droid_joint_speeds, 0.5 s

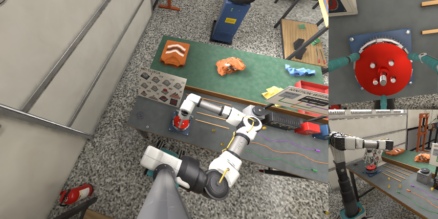R joints 80 25 -98 109 -103 82 25, 373 11 82, 0 0 -100, -49 -87 0, 121, tips 0 -65 199, 57 34 199, -59 35 199. Torso joints 475. Base. Camera 31 18 1115, 34 15 -93, 41 -91 0

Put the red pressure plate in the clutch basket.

[-0.01, 0.00, 0.00, -0.01, -0.01, -0.01, -0.01, 0.33, 0.000, -0.054, 0.002, 0.069, 0.039, 0.005, -0.075, 0.046, 0.005, 0.000, 0.000, 0.000, 0.000]
